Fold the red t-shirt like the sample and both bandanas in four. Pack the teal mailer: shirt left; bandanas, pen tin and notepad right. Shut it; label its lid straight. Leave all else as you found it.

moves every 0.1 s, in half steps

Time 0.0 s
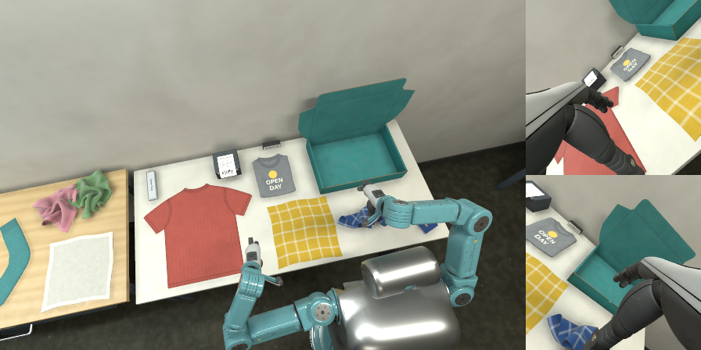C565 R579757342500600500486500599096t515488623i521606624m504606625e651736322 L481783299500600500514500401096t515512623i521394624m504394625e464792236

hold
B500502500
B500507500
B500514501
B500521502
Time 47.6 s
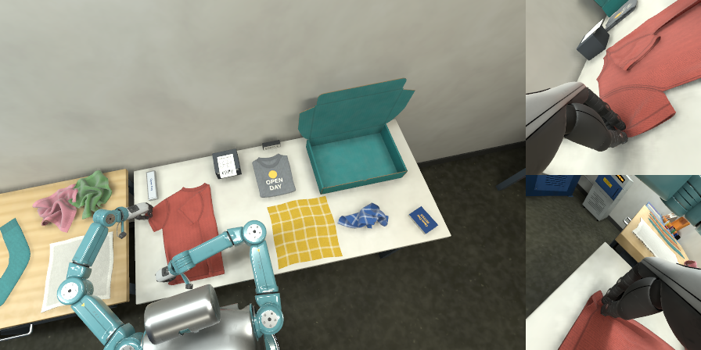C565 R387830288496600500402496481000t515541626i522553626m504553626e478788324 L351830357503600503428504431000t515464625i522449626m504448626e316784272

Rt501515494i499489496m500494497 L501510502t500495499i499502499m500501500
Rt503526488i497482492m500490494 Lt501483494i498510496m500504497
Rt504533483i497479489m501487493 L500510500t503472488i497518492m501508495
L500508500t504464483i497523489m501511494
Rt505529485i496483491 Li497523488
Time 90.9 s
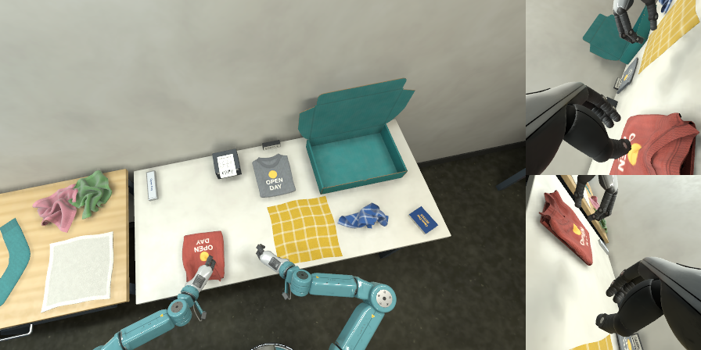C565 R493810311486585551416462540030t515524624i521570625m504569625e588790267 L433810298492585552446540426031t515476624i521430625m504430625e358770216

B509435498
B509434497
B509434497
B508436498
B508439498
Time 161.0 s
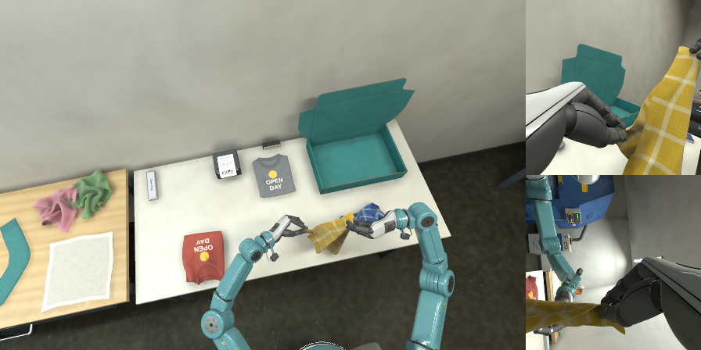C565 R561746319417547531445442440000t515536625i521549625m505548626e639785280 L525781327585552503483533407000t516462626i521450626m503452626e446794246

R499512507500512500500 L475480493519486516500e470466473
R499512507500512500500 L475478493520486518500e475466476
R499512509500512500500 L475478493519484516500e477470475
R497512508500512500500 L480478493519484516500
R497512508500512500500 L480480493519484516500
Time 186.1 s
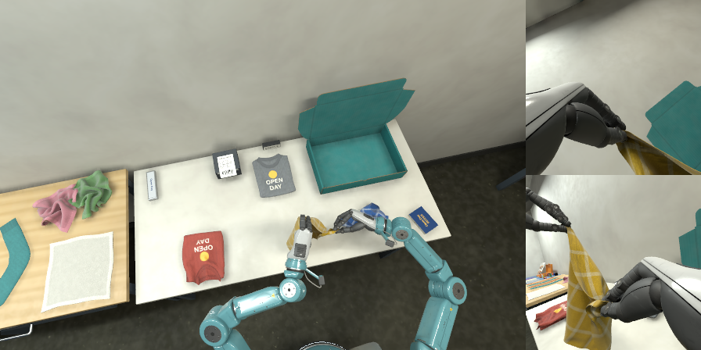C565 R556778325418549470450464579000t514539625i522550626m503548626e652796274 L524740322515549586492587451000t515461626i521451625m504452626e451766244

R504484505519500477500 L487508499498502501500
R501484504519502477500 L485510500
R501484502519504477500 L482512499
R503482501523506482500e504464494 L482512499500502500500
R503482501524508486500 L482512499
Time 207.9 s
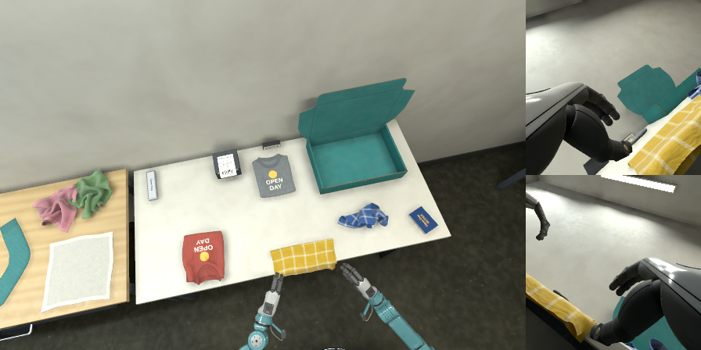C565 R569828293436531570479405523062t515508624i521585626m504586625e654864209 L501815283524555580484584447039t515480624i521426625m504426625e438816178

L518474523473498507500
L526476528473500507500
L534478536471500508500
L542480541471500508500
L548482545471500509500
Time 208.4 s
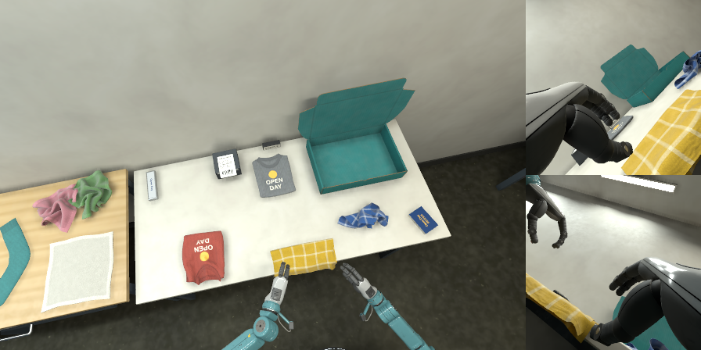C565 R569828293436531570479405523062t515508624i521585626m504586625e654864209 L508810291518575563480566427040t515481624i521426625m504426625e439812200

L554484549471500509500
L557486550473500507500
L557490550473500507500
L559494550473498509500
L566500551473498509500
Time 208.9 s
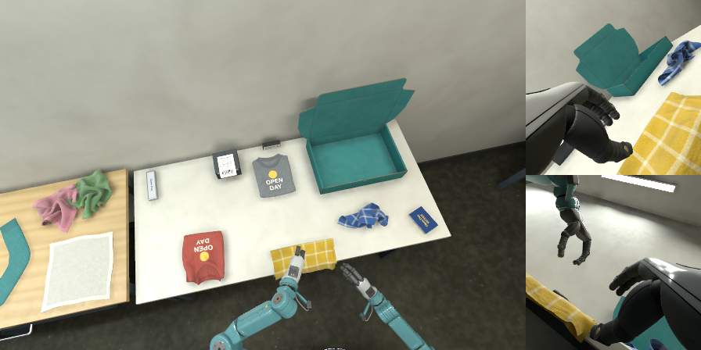C565 R569828293436531570479405523062t515508624i521585626m504586625e654864209 L523808304512590541476543413040t515481624i521426625m504426625e455808230

L571506553473498507500
L576512554473496507500
L578516555474496506500
L578522555475496508500
L575526552475498508500e598464545
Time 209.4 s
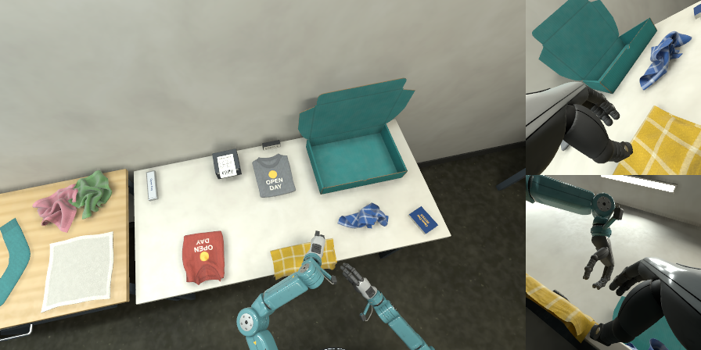C565 R569828293436531570479405523062t515508624i521585626m504586625e654864209 L543812317504599516476517404040t515481624i521426625m504426625e480800249

L568534546478498505500e586468532
L560544541484498504500e578484522
L546544533488500503500
L533538523492500501500
L519524514
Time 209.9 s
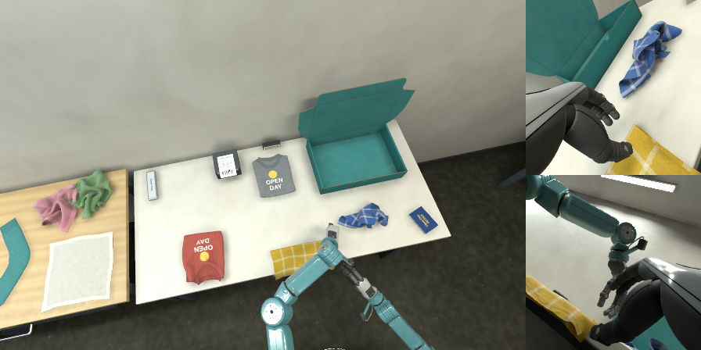C565 R569828293436531570479405523062t515508624i521585626m504586625e654864209 L557822326500600500476500403040t515481624i521426625m504426625e500796255

hold
hold
L498500501500500500500
hold
hold
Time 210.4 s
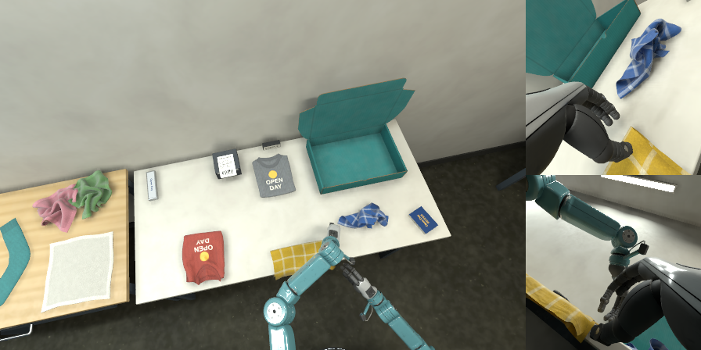C565 R569828293436531570479405523062t515508624i521585626m504586625e654864209 L558823327500600500476500403040t515481624i521426625m504426625e501796255

L501512502
L499524503
L497530503
L497528503
L499518503
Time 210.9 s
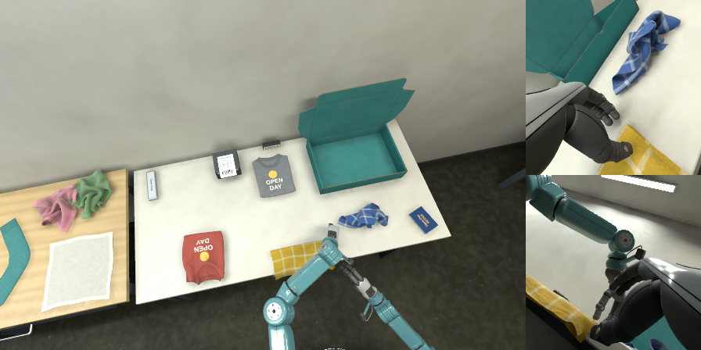C565 R569828293436531570479405523062t515508624i521585626m504586625e654864209 L558829327500600500476500403040t515481624i521426625m504426625e501799255

hold
L500500500
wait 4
L500502500
L500504500
L500504500
L500504500
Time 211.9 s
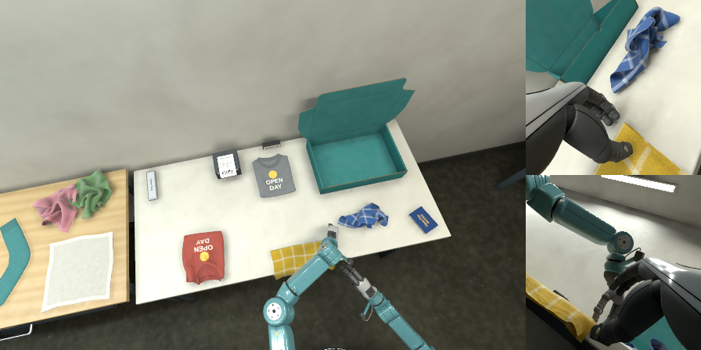C565 R569828293436531570479405523062t515508624i521585626m504586625e654864209 L558830327500600500476500403040t515481624i521426625m504426625e501800255

L500504500
hold
L500502500
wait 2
Lt500497500i500503500m500502500
L499502498t500495500i500505500m500505500
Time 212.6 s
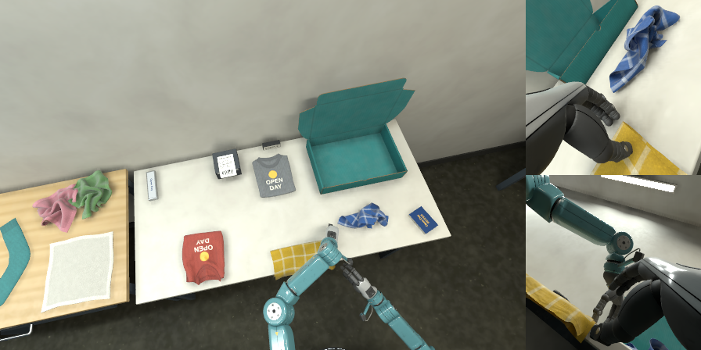C565 R569828293436531570479405523062t515508624i521585626m504586625e654864209 L558831327500600500476500403038t515480624i521427625m504427625e501801255

L499502496t500495500
L499502496t500495500i500505500m500505500
L499502496t500495500i500505500m500505500
L500502496i500505500m500505500
Lt500495500i500505500m500505500
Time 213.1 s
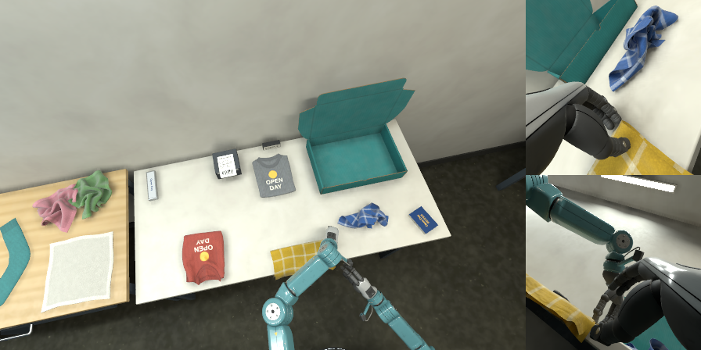C565 R569828293436531570479405523062t515508624i521585626m504586625e654864209 L557831326500600500476500403024t515473625i521435625m504435625e500801254

L499502498t500495500i500505500m500505500
L499502496t500495500i500505500m500505500
L499502496t500495500i500505500m500505500
L499504496t500495500i500505500m500505500
L499504496t500495500i500505500m500505500
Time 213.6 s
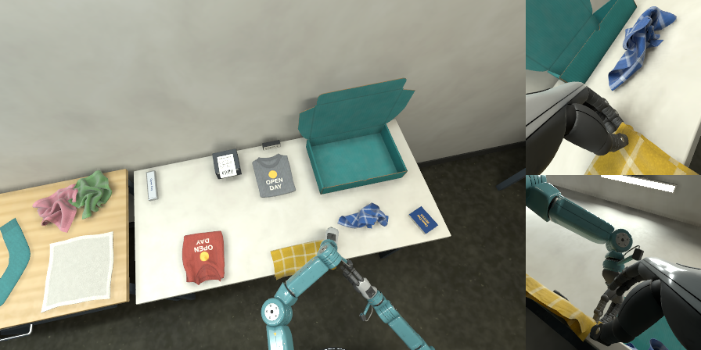C565 R569828293436531570479405523062t515508624i521585626m504586625e654864209 L557831325500600500476500403010t515467625i521442626m504442625e499801254

L499502496t500494500i500505500m500505500
Lt500494500i500506500m500505500
L499504496t500494500i500506500m500505500
Lt500494500i500506500m500505500
L499502496t500493500i500507499m500506500
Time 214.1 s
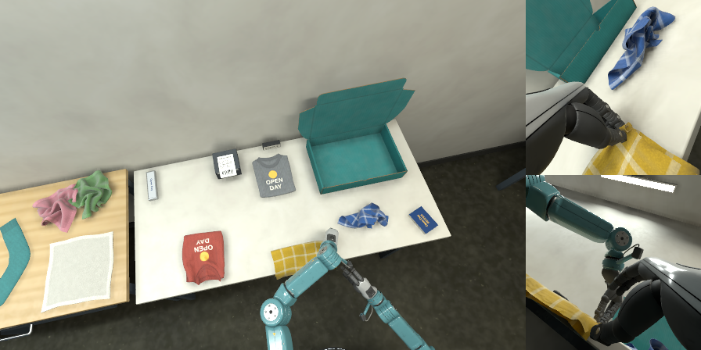C565 R569828293436531570479405523062t515508624i521585626m504586625e654864209 L557830324500600500476500403000t515462626i522448626m504447626e498802254

L499504496t500493499m500506499
L499504496t500492497i499506498m500503498
L499504496t501486495i498509496m501504497
L499504496t501485495i498510496m501504498
L498502494
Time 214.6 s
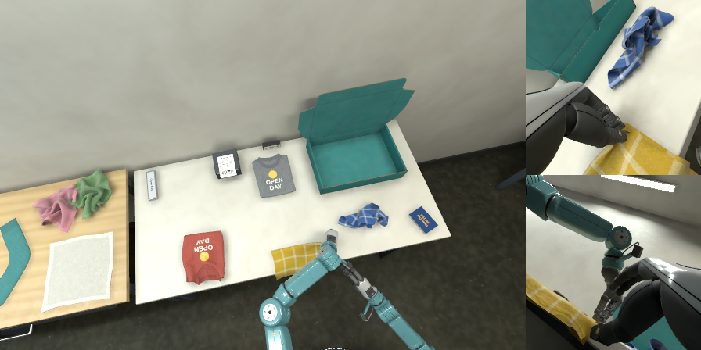C565 R569828293436531570479405523062t515508624i521585626m504586625e654864209 L557830323500600500476500403000t515462626i521450625m504451625e497802254

hold
L499504498
hold
hold
hold
L500502500
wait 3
L500504500
hold
hold
L499498503
L500492504
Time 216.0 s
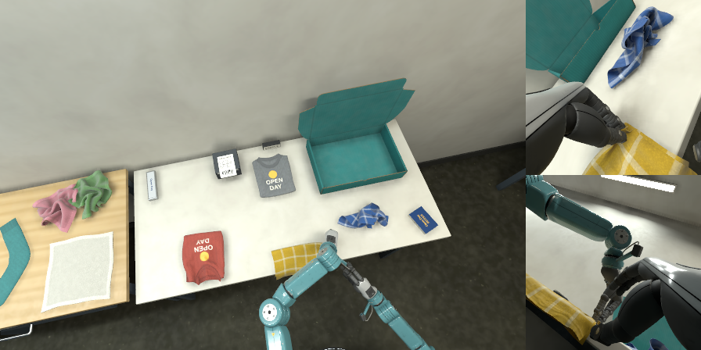C565 R569828293436531570479405523062t515508624i521585626m504586625e654864209 L556830323500600500476500403000t514462626i521450625m505451626e497802254

L499490507
L499492507
L499496509
L498498512
L497498514
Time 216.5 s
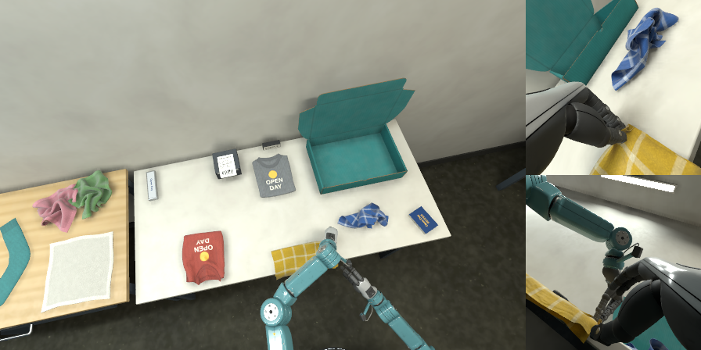C565 R569828293436531570479405523062t515508624i521585626m504586625e654864209 L556829326500600500476500403000t514462626i521450625m505451626e498801254

L497498514
L499500509
hold
L500500500
hold
R500502500
R496508501
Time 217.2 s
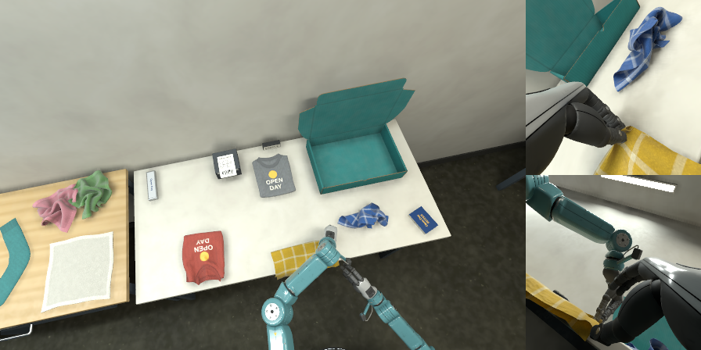C565 R569828293436531570479405523062t515508624i521585626m504586625e654864209 L556829327500600500476500403000t514462626i521450625m505451626e499800254

R492516501
R486524503500498500500
R483528507500496500500
R478524511
R476518514
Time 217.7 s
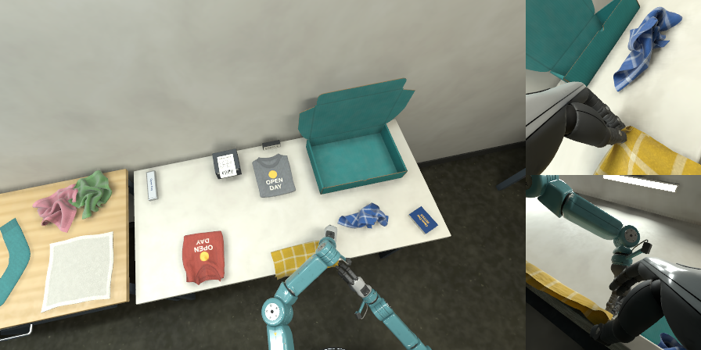C565 R565834295435531569479405523062t515508624i521585626m504586625e651865209 L556829327500600500476500403000t514462626i521450625m505451626e499800254

R473514519
R475510523
R478506520
R483502516
R491500510
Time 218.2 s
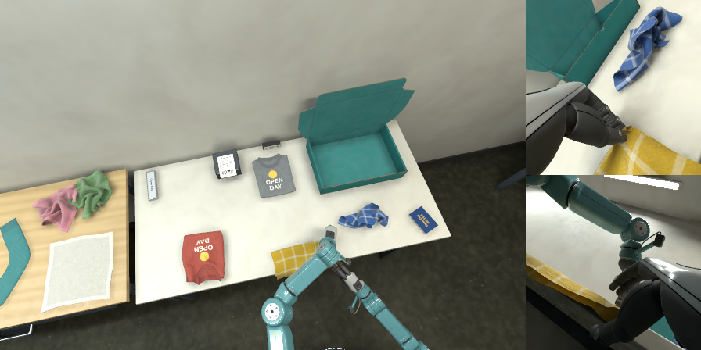C565 R559836300435531569479405523062t515508624i521585626m504586625e645866214 L556829327500600500476500403000t514462626i521450625m505451626e499800254

hold
R500500500
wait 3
R501500502
R499500507
R498500512
R498500512
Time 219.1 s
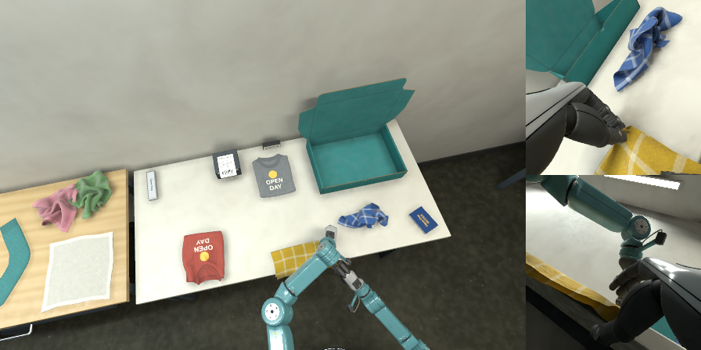C565 R559836302435531569479405523062t515508624i521585626m504586625e644866216 L556829327500600500476500403000t514462626i521450625m505451626e499800254

R498500512
R496500510
R496500510
R498500512
R498500512
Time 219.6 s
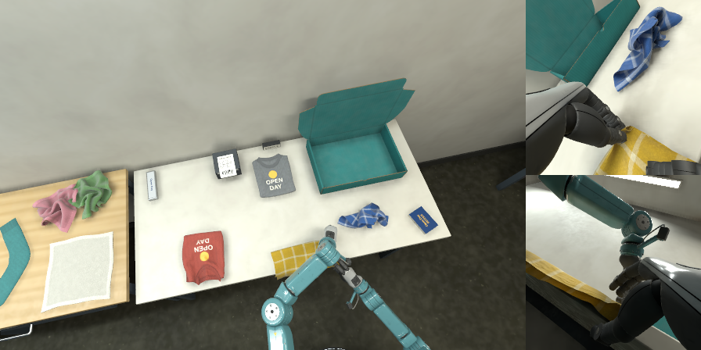C565 R558836305435531569479405523062t515508624i521585626m504586625e644866218 L556829327500600500476500403000t514462626i521450625m505451626e499800254

R498498512
R497498508
R498498505
R500494500
R501490497
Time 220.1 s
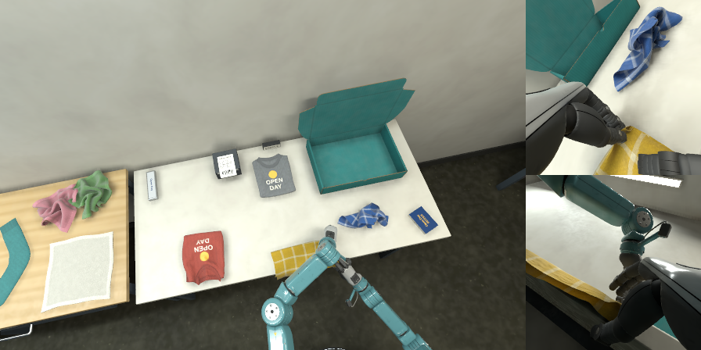C565 R557835306435531569479405523062t515508624i521585626m504586625e643865220 L556829327500600500476500403000t514462626i521450625m505451626e499800254

R502490495
R501492493
R503494490
R502496488
R502496488
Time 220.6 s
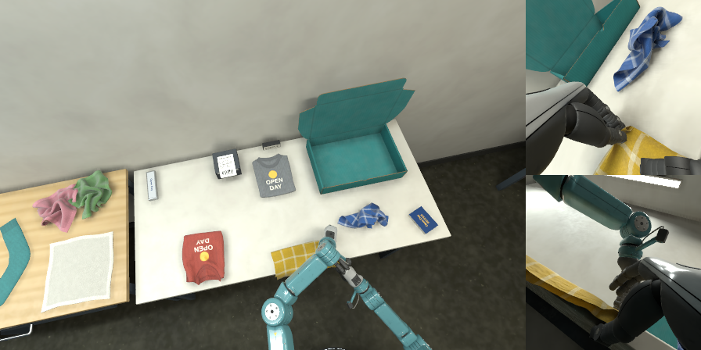C565 R558833304435531569479405523062t515508624i521585626m504586625e644865219 L556829327500600500476500403000t514462626i521450625m505451626e499800254

R502494488
R503494490
R503494490
R501494491
R501492493
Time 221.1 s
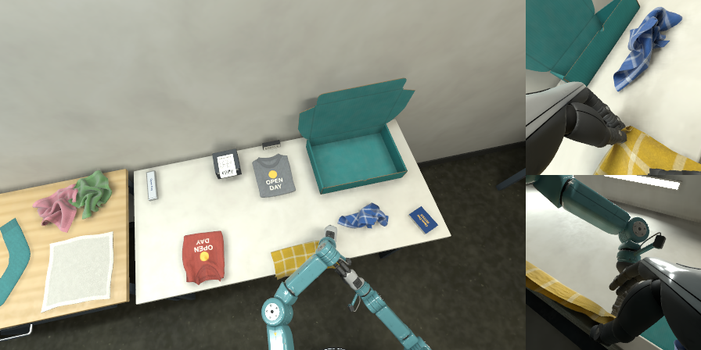C565 R558832302435531569479405523062t515508624i521585626m504586625e644866218 L556829327500600500476500403000t514462626i521450625m505451626e499800254

R501492493
R501490493
R500490496
R499490498
R499488498
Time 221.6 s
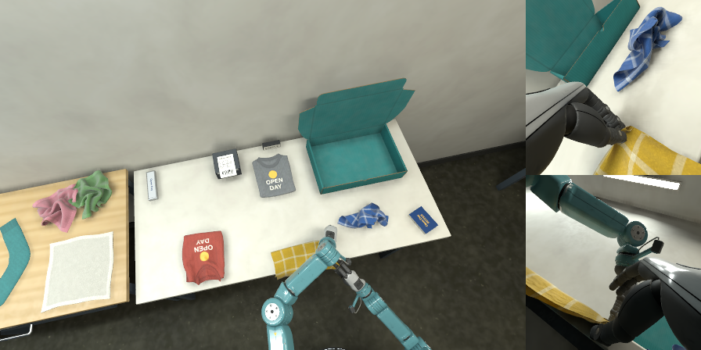C565 R559829300435531569479405523062t515508624i521585626m504586625e645865218 L556829327500600500476500403000t514462626i521450625m505451626e499800254

R500488500
R500490504
R499490507
R498492505
hold
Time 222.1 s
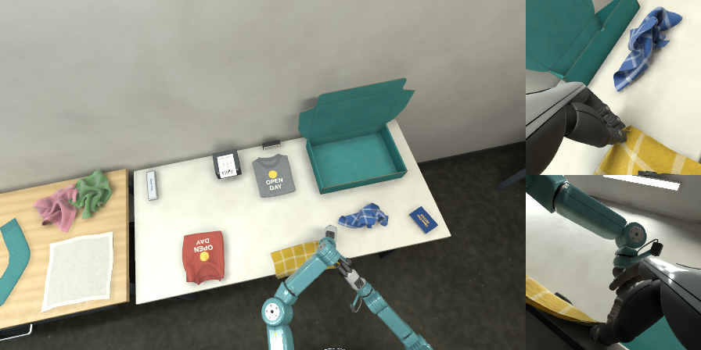C565 R558826301435531569479405523062t515508624i521585626m504586625e644865220 L556829327500600500476500403000t514462626i521450625m505451626e499800254

hold
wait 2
R503504501t500506500i500495500m500495500
R503506501t500512500i500490500m500489500
R502506499t500513500i500489500m500488500
R500504500t500511500i500488500m500488500
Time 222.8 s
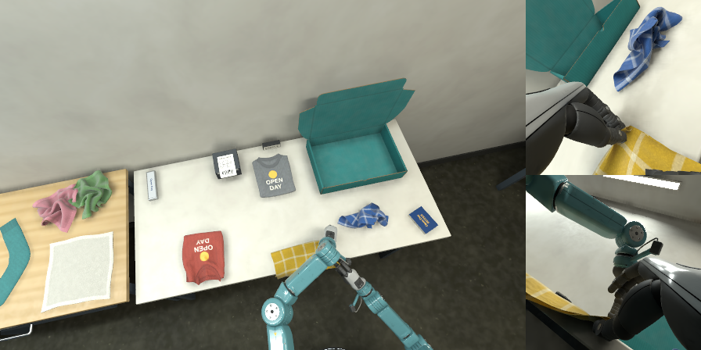C565 R559827301435531569479405523044t515517624i521577626m504577625e645865220 L556829327500600500476500403000t514462626i521450625m505451626e499800254

R500504500t500510500i500487500m500488500
R500506500t500509500i500488500m500488500
R502506499t500510500i500493500m500495500
R502504499t500503500i500496500m500495500
R500504500t500504500
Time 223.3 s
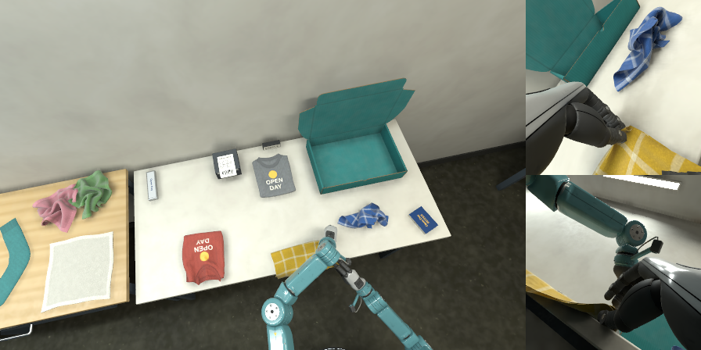C565 R559829301435531569479405523018t515530625i521563626m504564625e645865219 L556829327500600500476500403000t514462626i521450625m505451626e499800254

R500506500t500501499i500496499m500498500
Rt501508498i500492498m500497499
R502504499t500501500i500500499m500499500
R502506499i500502500m500500501
R500506500m500501500
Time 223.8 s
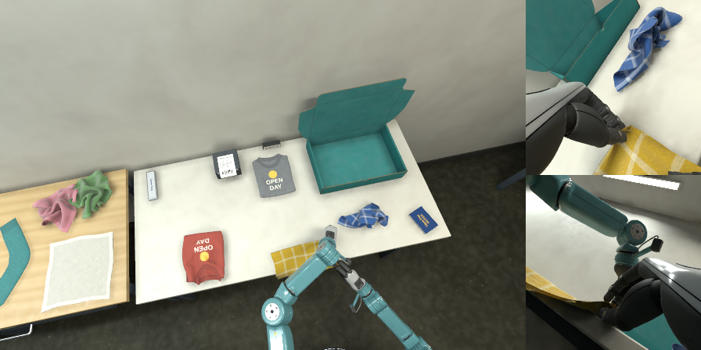C565 R559830301435531569479405523012t515533624i521559625m504561625e645865218 L556829327500600500476500403000t514462626i521450625m505451626e499800254

R500506500m500501500
R500506500
R502506499
R502504499
hold
